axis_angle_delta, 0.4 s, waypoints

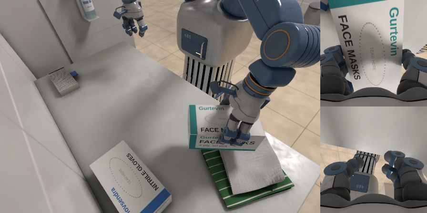R 470 -80 193, -1 7 -100, 14 -99 -7, 35, tips 0 -30 116, 15 28 118, -15 28 117. L 566 469 161, 18 -20 -96, -75 -67 -1, 94, tips 0 58 116, 15 -60 118, -16 -58 118. Camera 855 579 537, -38 -54 -75, -76 64 -8

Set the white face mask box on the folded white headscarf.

right position: 0.0 0.0 0.0; gripper: 3.6; thumb: 0.0 0.0 0.0; index: 0.0 0.0 0.0; middle: 0.0 0.1 0.0
left position: -3.5 8.1 0.1; rotation: 0.00 -0.04 1.00 6.5; gripper: 7.9; thumb: 0.0 -0.8 0.1; index: 0.0 0.9 0.1; middle: 0.0 0.9 0.1
